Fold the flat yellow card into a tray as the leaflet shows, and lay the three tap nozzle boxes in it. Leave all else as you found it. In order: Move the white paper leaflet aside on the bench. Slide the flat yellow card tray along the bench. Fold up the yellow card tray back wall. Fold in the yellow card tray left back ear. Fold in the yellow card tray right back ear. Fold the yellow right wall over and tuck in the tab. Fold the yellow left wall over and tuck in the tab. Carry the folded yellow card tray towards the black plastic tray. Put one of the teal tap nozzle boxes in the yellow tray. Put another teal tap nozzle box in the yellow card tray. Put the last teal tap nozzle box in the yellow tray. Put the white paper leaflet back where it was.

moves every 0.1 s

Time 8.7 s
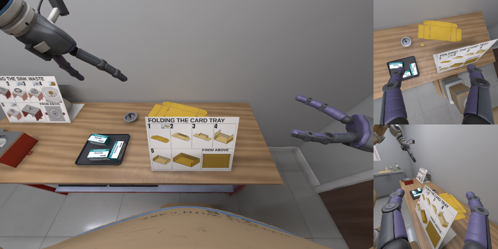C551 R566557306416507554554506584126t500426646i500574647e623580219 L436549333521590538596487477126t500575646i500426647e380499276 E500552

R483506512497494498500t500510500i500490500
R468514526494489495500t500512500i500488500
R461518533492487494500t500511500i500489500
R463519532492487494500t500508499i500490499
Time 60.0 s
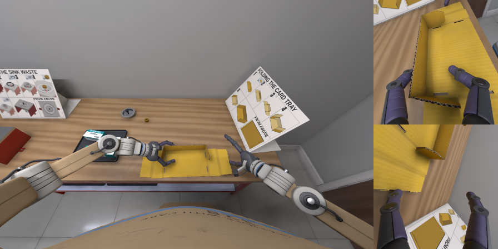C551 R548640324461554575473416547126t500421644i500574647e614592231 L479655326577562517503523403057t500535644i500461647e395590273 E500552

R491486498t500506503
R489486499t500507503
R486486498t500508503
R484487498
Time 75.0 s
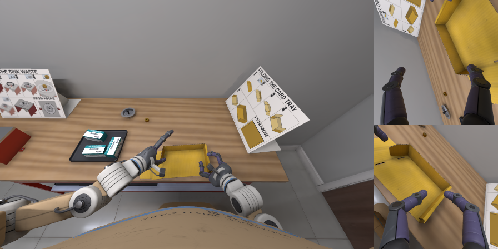C551 R516637311461553575563456564034t500474646i500525647e584605218 L474622319544553572473585454126t500575646i500426647e387595251 E500552

R475500506519466484500 L462504495501486501500
R476501506518466484500 L463506497501488501500
R476500507518466484500 L464510498501492500500
R475500507518466484500 L465515499500495500500
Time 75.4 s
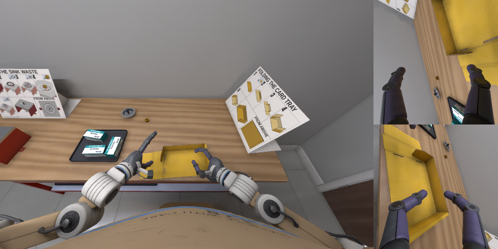C551 R505637314439547564516428568034t500474646i500525647e594604235 L458625317532553578480585451126t500575646i500426647e382594241 E500552

R475499507518467484500 L466518500
R475499507518467484500 L467519499
R475500507518466484500 L467519499
R474503507518466484500 L467520498
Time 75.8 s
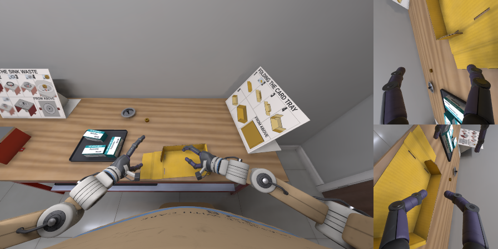C551 R495637317425548545471414543034t500474646i500525647e595601254 L444633317531553579482585450126t500575646i500426647e372584240 E500552

R479515506515471486500 L474515499
R487534503509482491500 L488507499
R495537500504491496500
R500521498
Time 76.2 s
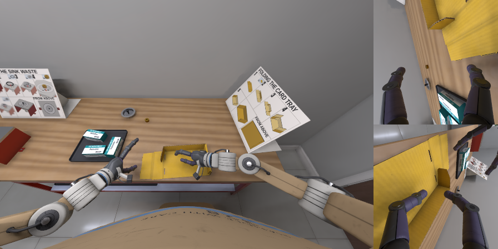C551 R489648318421553530451415519034t500474646i500525647e589599265 L437638317531553579482585450126t500575646i500426647e369580239 E500552

hold
L501498499
R500499500
hold
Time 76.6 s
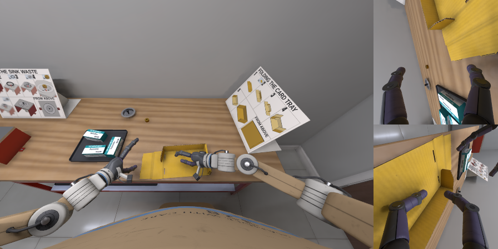C551 R489650318421553530450415518034t500474646i500525647e589599265 L437638317531553579481585450126t500575646i500426647e368580239 E500552

hold
R501504499t500511500i500488500 L501501499
R501510500 L502503499501499500500
R500513500t500511500i500488500 L503504500e504505503
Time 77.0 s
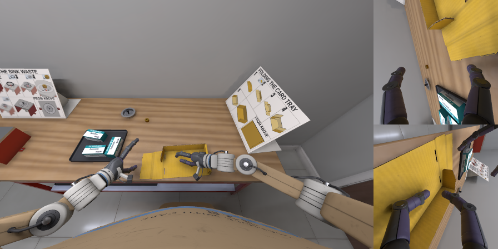C551 R489652318421553530450415519018t500482646i500518647e588600265 L437639317530553579482585450126t500575646i500426647e369580239 E500552

R500512500t500506498i500491497 L503504500
R501511499t500503500i500497500 L502504500500500501500
R502512499t500505498i500489496 L502504499
R501512499t500510496i500480491 L503505500
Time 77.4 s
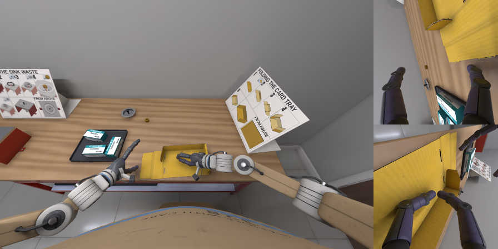C551 R488655319422554530449416519000t500494644i500509645e586600266 L438641318530553580481585451126t500575646i500426647e370582241 E500552

Rt500494502i500502501 L505506501
Rt500491504 L507504501
Rt500489503 L509501501
Rt500489503 L510499501
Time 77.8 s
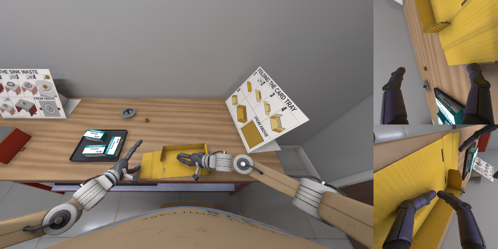C551 R489655319423556530448417519001t500493645i500510646e586600267 L440642318530553579481585450126t500574646i500426647e372585241 E500552

Rt500489502 L510498501
Rt500490502 L508495501
Rt500490501 L508492500
L508489500
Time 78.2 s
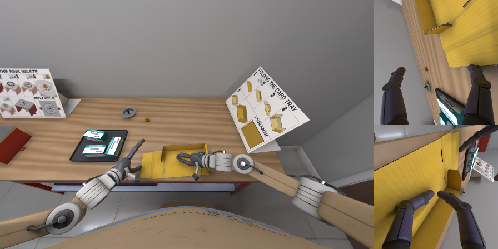C551 R489655319423556530447417519005t500489646i500511646e586600267 L442641319529554579479584451126t500576645i500426647e374586241 E500552

L508488499t500498501
L510487499
L512486499t500497502
L515486499t500496502
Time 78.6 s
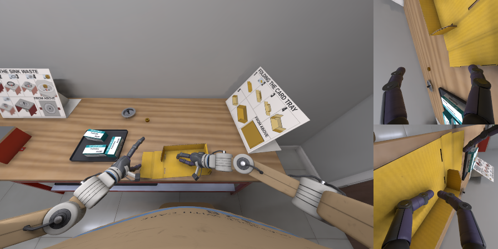C551 R489655319423556530447417519006t500488646i500511646e587600267 L444637319528554579478584451126t500577645i500426647e374586241 E500552

L518486500500499496500
L521488500t500495502
L522492500
L522496501
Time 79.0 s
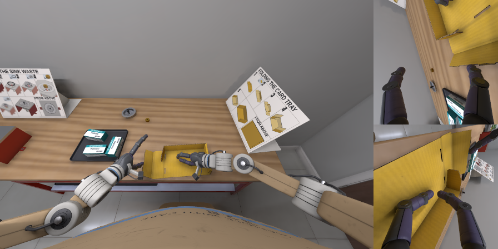C551 R489655320423556530447417519006t500488646i500511646e587600267 L448632319528555579477584450126t500573647i500426647e377588242 E500552

L519499503
L513502504
Lt500504498
Lt500506497
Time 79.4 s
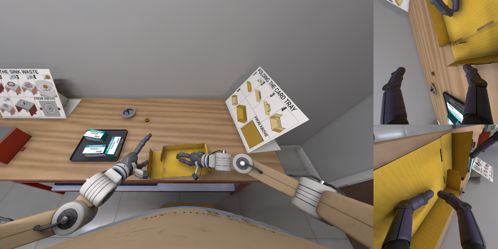C551 R488655320423556530448417519006t500488646i500511646e586600267 L453631319529555579480584449124t500567649i500426647e379591243 E500552

Lt500509497
L499502502501499497500t500503498i500506500
L491497498495496491500t500493498i500512500
L481493494488492484500t500493498i500511500
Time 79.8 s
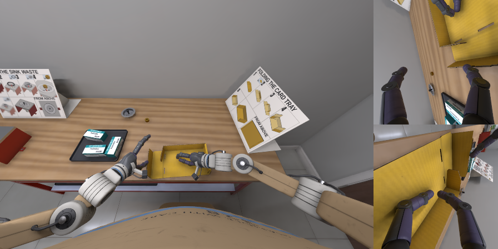C551 R488655320423556530447417519006t500488646i500511646e586600267 L451630318530555578485583446117t500566647i500433647e377589242 E500552

L470498490487487479500t500492499i500511500
L464510486488484477500t500494500i500511500
L465519484490483477500t500495500i500511500
L468522484491483478500t500495500i500511500
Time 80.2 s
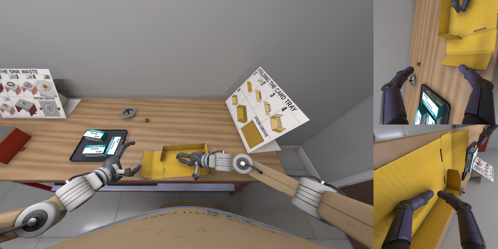C551 R488655319423556530447417519006t500488646i500511646e586600267 L438634313532559574523572434093t500556646i500447647e366575240 E500552

L475525486491483479500t500494500i500511500
L482528487490483478500t500493500i500511500e498497494
L489530488490483478500t500492500i500511500e503505495
L494530489491483479500t500492500i500512500e507512494
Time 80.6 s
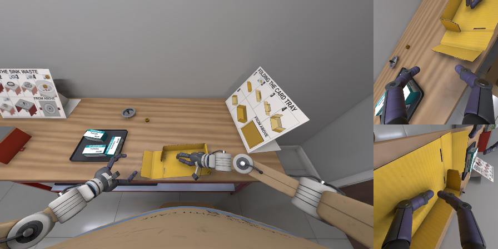C551 R488655320423556530447417519006t500488646i500511646e586600267 L430645307532558574558550435071t500548646i500460647e364574236 E500552

Rt500493502 L506527490492485482500t500492500i500512500
L517522493493488485500t500493500i500511500
L526514494495492491500t500489500i500506500
L529507496498496495500t500488500i500504500
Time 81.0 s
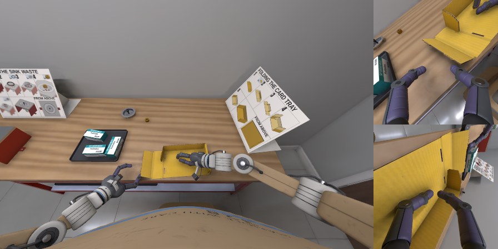C551 R488655319423556530447417519006t500487647i500511646e586600267 L435655304532558574577529443048t500537647i500472647e370582234 E500552

L528502498
Rt500494500 L524500500t500494498i500512497
L517495501499499500500t500488496i500522492
L512491501499498499500t500498500i500499500
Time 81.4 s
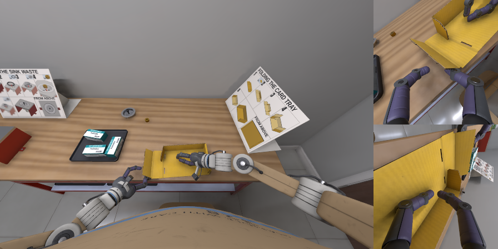C551 R488655320423556530447417519005t500489646i500511646e586600267 L444655303532558575578528444023t500524644i500484644e376588233 E500552

L509485501498497497500
L510480502498496495500t500505503
L514478501497495493500t500504502i500494501
Rt500492501 L517479501497494491500t500504502
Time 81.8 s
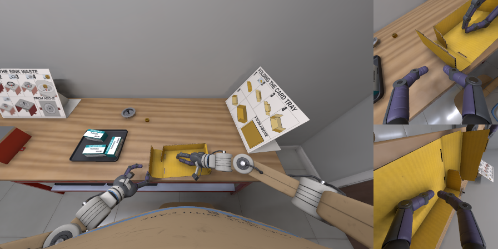C551 R488655320423556530447417519005t500489646i500511646e586600267 L448648303532559574583521448031t500524646i500476646e377589232 E500552

L521481501496492490500t500504501
L523484501495491489500t500504501
L525488500495488487500e524519495
L524494499495485486500
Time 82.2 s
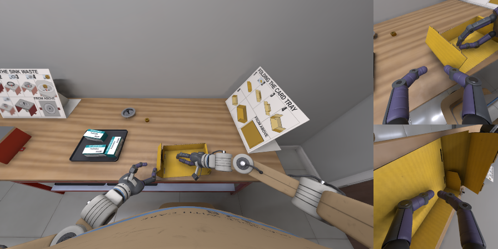C551 R488655320423556530447417519005t500489646i500511646e586600267 L456642303531559575591504458034t500525647i500475646e383594230 E500552

Rt500491502 L524500498493482483500t500504500
L523505498493480481500
L521509497494480482500
L519513497495482486500
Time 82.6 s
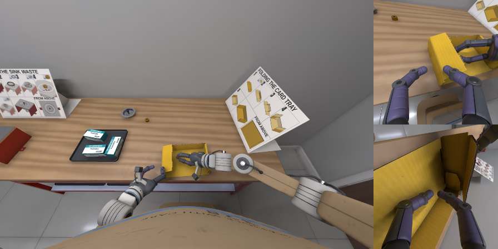C551 R488655320423556530447417519006t500488646i500511646e586600267 L465643303526558577596478484033t500524645i500475646e397602225 E500552

L517515498497487492500t500506501
L514515499499492500500t500503501
L509515500501497508500
L505515501502500513500
